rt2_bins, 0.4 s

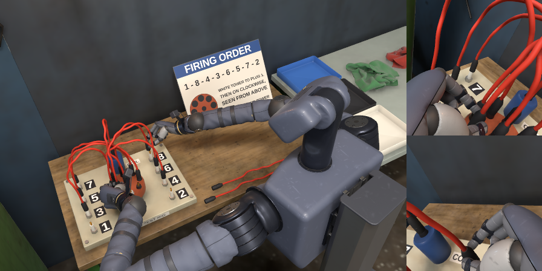R 715 115 131, 10 81 -58, 99 -12 0, 4, tips 14 33 124, 16 59 125, 6 45 62, -10 44 56, -22 42 51. L 597 320 153, 63 -53 -57, -64 -77 0, 5, tips 16 -33 124, 16 -59 126, 7 -45 62, -10 -43 55, -22 -42 51. Base. Camera -308 571 1218, 59 -41 -70, -62 -78 -6

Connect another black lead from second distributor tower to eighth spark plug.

0 129 126 124 131 139 128 255 128 128 128 128 128 128 128 128 128 128 128 128 128 128 128 129 129 127 128 123 128 255 128 128 128 128 128 128 128 128 128 128 128 128 128 128 128 128 128 128
